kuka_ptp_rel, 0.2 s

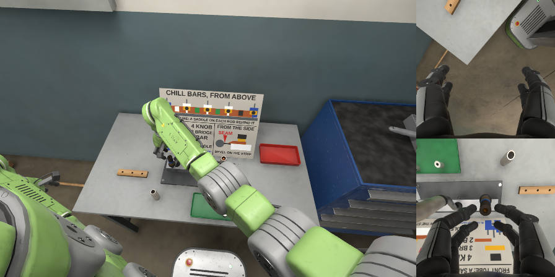R joints -44 37 22 38 140 119 93, 495 198 962, 0 0 -100, -1 100 0, 31, tips 18 -23 147, 18 24 146, -18 23 146, -18 -23 147. L joints 64 -32 83 63 119 150 95, 241 521 1019, 0 0 -100, -76 -65 0, 126, tips 18 74 147, 18 -74 146, -18 -74 146, -18 74 147. Torso joints 817. Base. Head 5 55. Camera 105 9 1653, 57 5 -82, 9 -100 0

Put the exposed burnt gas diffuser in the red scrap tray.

R: PTP_REL {A1 0.00, A2 0.05, A3 -0.05, A4 -0.03, A5 0.02, A6 -0.03, A7 0.02}
R: GRIP(23.8)
R: SET_thumb({thumb_x 0.0, thumb_y 2.0, thumb_z 0.0})
R: SET_index({index_x 0.0, index_y -2.2, index_z 0.0})
R: SET_middle({middle_x 0.0, middle_y -1.2, middle_z 0.0})
R: SET_ring({ring_x 0.0, ring_y 0.9, ring_z 0.0})
